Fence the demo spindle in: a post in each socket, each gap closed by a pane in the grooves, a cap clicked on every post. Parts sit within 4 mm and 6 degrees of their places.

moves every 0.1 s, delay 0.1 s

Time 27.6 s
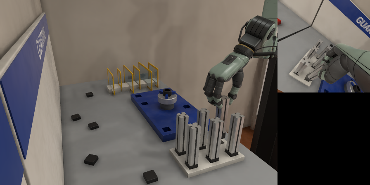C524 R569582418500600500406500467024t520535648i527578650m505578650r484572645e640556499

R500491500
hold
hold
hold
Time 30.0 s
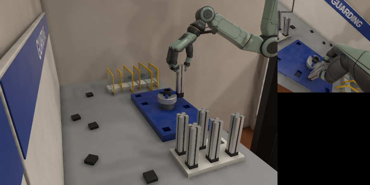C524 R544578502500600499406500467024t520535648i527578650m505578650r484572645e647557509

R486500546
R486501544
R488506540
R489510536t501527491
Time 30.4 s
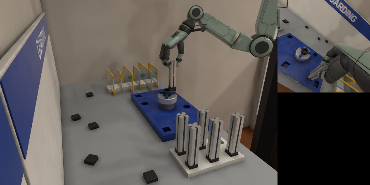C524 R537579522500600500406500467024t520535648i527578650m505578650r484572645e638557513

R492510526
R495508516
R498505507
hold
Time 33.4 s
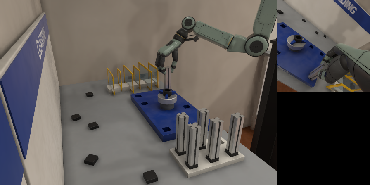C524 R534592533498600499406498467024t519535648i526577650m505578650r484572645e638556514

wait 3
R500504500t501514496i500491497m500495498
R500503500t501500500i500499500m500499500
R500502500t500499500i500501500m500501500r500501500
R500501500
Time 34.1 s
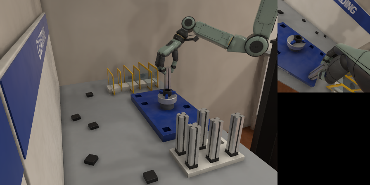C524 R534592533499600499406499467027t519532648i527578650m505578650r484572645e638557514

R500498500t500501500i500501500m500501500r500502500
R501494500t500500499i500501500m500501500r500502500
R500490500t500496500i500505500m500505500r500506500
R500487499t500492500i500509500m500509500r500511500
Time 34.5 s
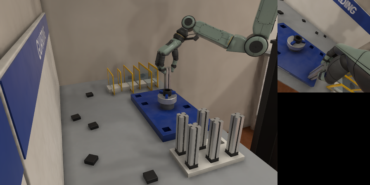C524 R535590533499600499406499467029t519532648i527580650m505580650r484574645e637557514

R500486500501500499500t500491501r500511500
R500487501t500495500r500511500
R500490500t500498500
R500494500i501500500
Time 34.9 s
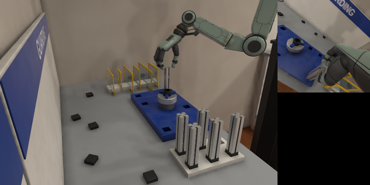C524 R535584533500600500406500467046t519524648i527589650m505589650r484588646e635556515

R500497500
hold
hold
R500494495
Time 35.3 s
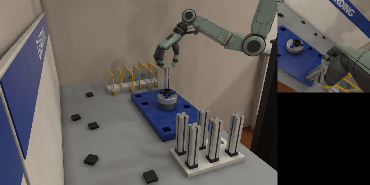C524 R535583533500600500406500467046t519523648i528588650m505589650r484589646e635556515

R500488489
R500483480
R500480471
R500485462
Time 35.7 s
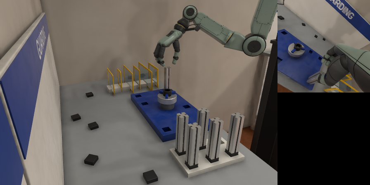C524 R534576524500600500406500467046t519523648i528588650m505589650r484589646e635556514

R500493456
R499498453
R498500452
R498500452
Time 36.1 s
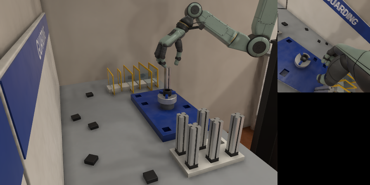C524 R534574504500600501406500467046t519523648i528588650m505589650r484589646e637556511

R498500452
R499500452
R499499452
R498499452
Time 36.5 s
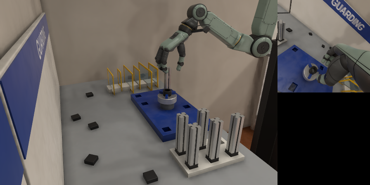C524 R534574485500600501406500467046t519523648i528588650m505589650r484589646e636556509

R498500452
R498499452
R497499453
R498499453
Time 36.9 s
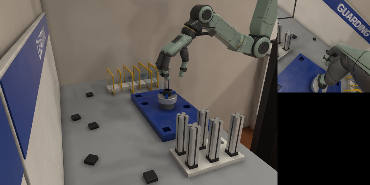C524 R532574461500600501406500467046t519523648i528588650m505589650r484589646e630555503

R499499453
R499499452
R499500452
R499500453
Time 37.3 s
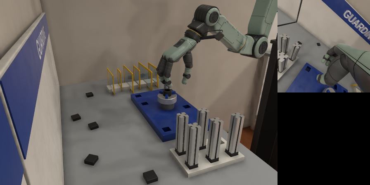C524 R532574440500600501406500467046t519523648i528588650m505589650r484589646e624553495

R499499453
R499499452
R500499452
R500500454
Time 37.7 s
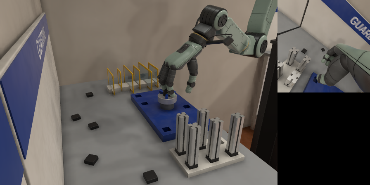C524 R532574418500600501406500467046t519523648i528588650m505589650r484589646e618550484

R499503458
R499513471
R500523485
R500524495
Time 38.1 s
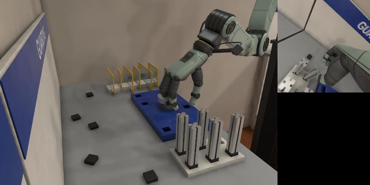C524 R531579405500600501406500467046t519523648i528588650m505589650r484589646e616547477

R499518500
R499510502
R500504501
hold
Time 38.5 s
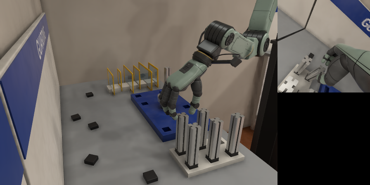C524 R531584404500600500406500467046t519523648i528588650m505589650r484589646e616547478

hold
R500502501
R501504501
R501507502
R501509502
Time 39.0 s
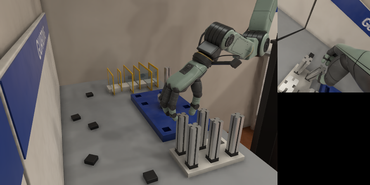C524 R531586405500600500406500467046t519523648i528588650m505589650r484589646e617548479

R500510501
R500511500
R500509500
R500506499
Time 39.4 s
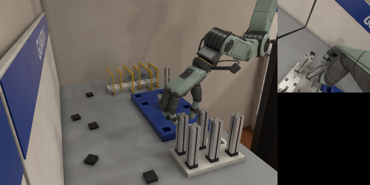C524 R531590405500600500406500467046t519523648i528588650m505589650r484589646e618548480

hold
hold
hold
Rt500504500i500495500m500496500r500496500
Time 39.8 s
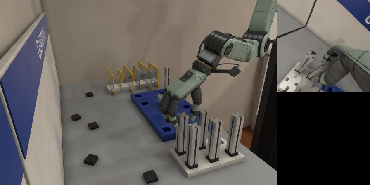C524 R531591405500600500406500467046t519523648i528588650m505589650r484589646e618548480

Rt500507500i500492500m500493500r500493500
Rt500510500i500489500m500490500r500490500
Rt500511500i500489500m500489500r500489500
Rt500510500i500494500m500493500r500490500
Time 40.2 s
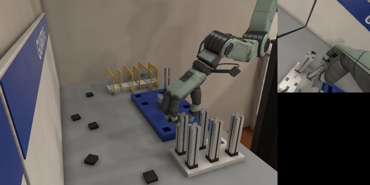C524 R531591405500600500406500467028t519532649i528578651m505579650r484579646e618548480

Rt500499500i500497499m500499500r500495500
Rt501510497i499491497m501496498r500495500
Rt502520493i499485495m501492497r500495500
Rt503532489i499480494m501490496
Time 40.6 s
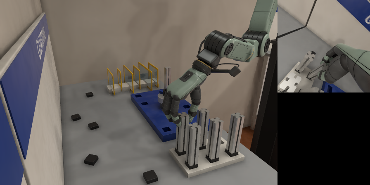C524 R531591405500600500406500467025t519533649i527576650m505577650r484572646e618548480

hold
Rm500490496
Ri499480493
hold
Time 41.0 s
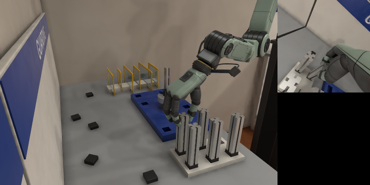C524 R531591405500600500406500467024t519534649i527576651m505577650r484569646e618548480

hold
R501498500
R501495500
R501491500i500479493m501489496r500499500
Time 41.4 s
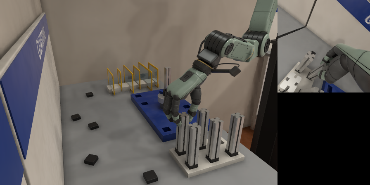C524 R532591405500600500406500467022t519535648i527575650m505577650r484569646e618548480

R501488500
R500487500
R500487500
R500490500
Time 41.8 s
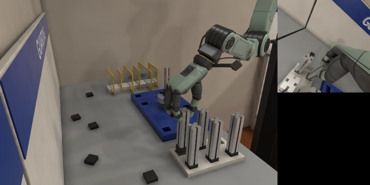C524 R532585405500600500406500467022t519535648i527575651m506576650r484568646e617548479

R500493500
R500497500
hold
hold
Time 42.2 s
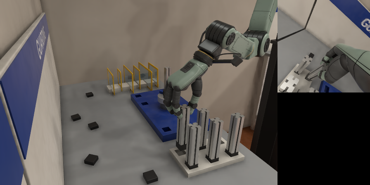C524 R532584405500600500406500467022t519534648i527575651m506576650r484568646e617548479

R500492500
R500485502
R497483510
R493486521
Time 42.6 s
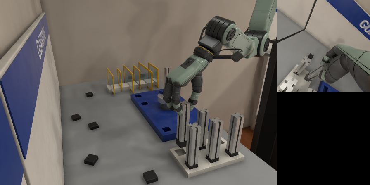C524 R531579406500600500406500467022t519534648i527575651m506576650r484568646e616547479

R489492533
R487498542
R485499545
R484499544
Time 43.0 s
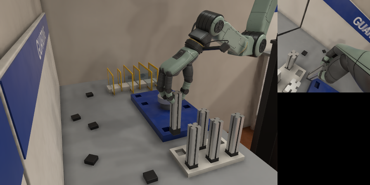C524 R526577423500600500406500467022t519534648i527575651m506576650r484568646e617550487

R484499543
R485500543
R484499543
R484500543
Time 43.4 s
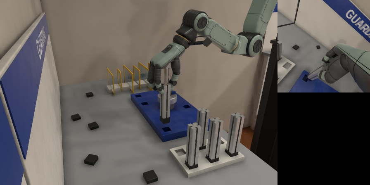C524 R518577443500600500406500467022t519534648i527575651m506576650r484568646e617551494

R485500543t504530489
R485500544
R485500544
R485500545
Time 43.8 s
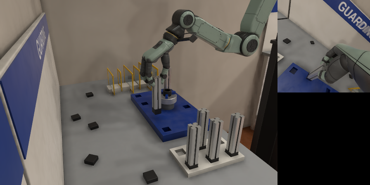C524 R512577462500600500406500467022t520535648i527575651m506577650r484568646e615552500

R485500546
R485500546
R485500545
R485500545
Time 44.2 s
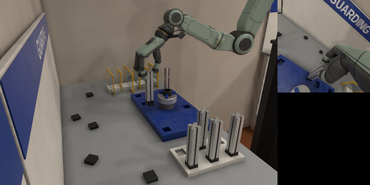C524 R505578483500600500406500467022t520535648i527575651m506577650r484568646e612551506

R486499544
R486498544
R486499543
R486502542
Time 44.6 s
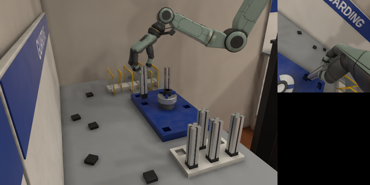C524 R498577502500600500406500467022t520535648i527575651m506577650r484568646e606549512

R486506538
R488509533
R492511523
R496511513
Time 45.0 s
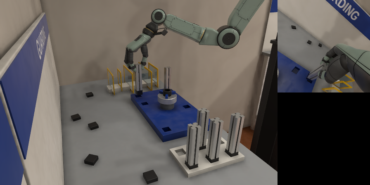C524 R493581517500600500406500467022t520535648i527575651m506577650r484568646e602546517

R499506505
hold
hold
R501500500
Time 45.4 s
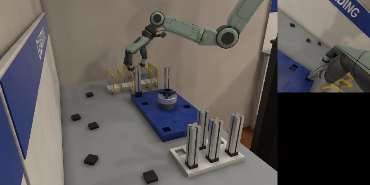C524 R493583518500600500406500467022t520535648i527575651m506577650r484568646e602546518

R502502501500502501500
R502504501500502502500
R501505500
R500505500
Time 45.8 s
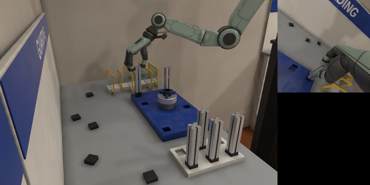C524 R493585518498600500405498468022t520535648i527575651m506577650r484568646e604547517

R500505500
R501505500
R501504499
R501504499
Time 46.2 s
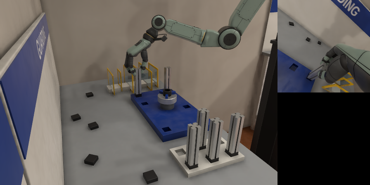C524 R493587518498600500405498468022t520535648i527575651m506577650r484568646e605548517

R500504500
R500504500
R500505500
R500505500
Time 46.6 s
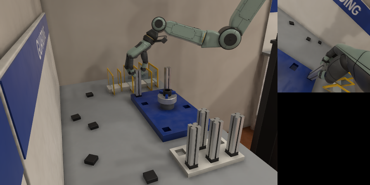C524 R493589518498600500405498468022t520535648i527575651m506577650r484568646e605548517

R500505500
R500505500
R500504500
R501503500t504529490i499478491
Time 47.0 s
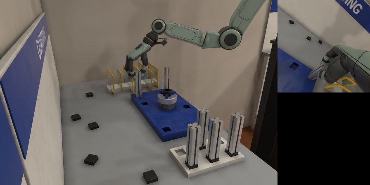C524 R493591518498600500405498468022t520535648i527575651m506577650r484568646e605548517

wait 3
Rt502515496i500489497m500495498
R500502499t500499500i500500501m500499500
R500501500i500501500m500501500r500501500
R500499500
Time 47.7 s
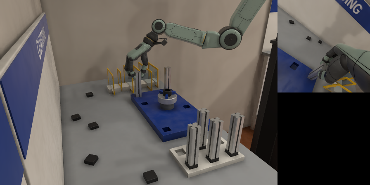C524 R493591518498600500405498468025t520533649i528576651m505577650r484568646e605548517

R500496500t500501500i500501499m500501500r500502500
R500491500500500499500t500500499m500501500r500502500
R500485500500499499500t500496500i500505500m500505500r500506500
R500483500t500493499i500510499m500509499r500510500
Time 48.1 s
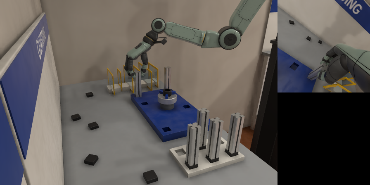C524 R493589518499600500405499468028t519531648i528578650m505579651r484570646e604547517

R500486500500499499500t500490500i500512499m500511499r500513500
R500490500t500494500i500507499m500506499r500511500
R500495501t500498500i500502500m500502500r500510500
R500498501
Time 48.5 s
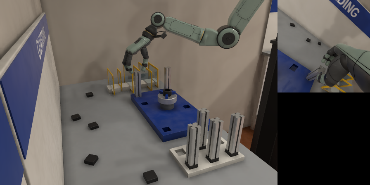C524 R493583518500600500406500467048t519523648i528589649m505589649r484584646e602547518

Rt500501500
hold
R500499499
R502495496
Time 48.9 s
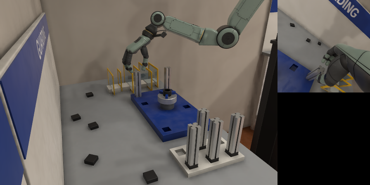C524 R493583518500600500406500467046t519524648i528589650m505589650r484589646e602546518

R505489491
R510483483
R514480476
R517486468
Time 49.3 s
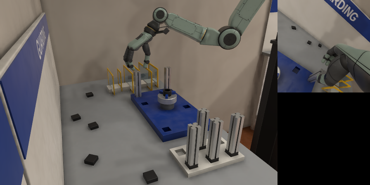C524 R497576512499600500406499467046t519524648i528589650m505589650r484589646e605548515

R519493462
R521498460
R522500460
R521500459
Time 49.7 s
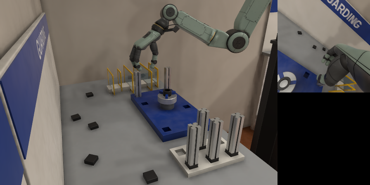C524 R506574494499600501406500467046t519524648i528589650m505589650r484589646e613551509

R521500458
R521500459
R520500461
R520499461
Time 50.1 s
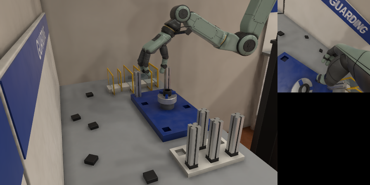C524 R516574476499600501406500467046t519524648i528589650m505589650r484589646e619553504

R521499460
R521499461
R521500461
R521500461
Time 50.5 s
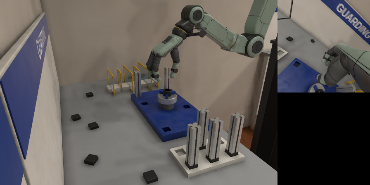C524 R525574458499600501406500467046t519524648i528589650m505589650r484589646e624554501

R520500461
R520499460
R521498460
R521499459
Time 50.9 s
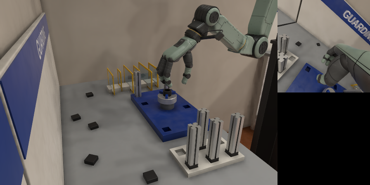C524 R534573441499600501406500467046t519524648i528589650m505589650r484589646e626554496

R521501459
R521500459
R520498460
R519500461
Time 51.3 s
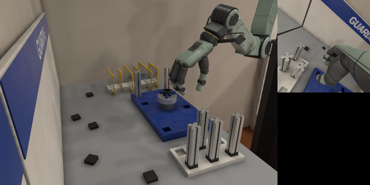C524 R544573422499600501405500467046t519524648i528589650m505589650r484589646e627553490

R518504465
R514515476
R508523487
R504524496
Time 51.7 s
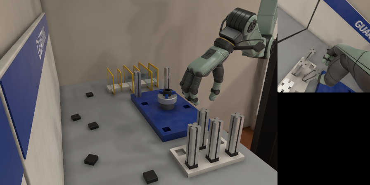C524 R550579411500600501406500467046t519524648i528589650m505589650r484589646e628553487

R502518500
R501510501
hold
hold
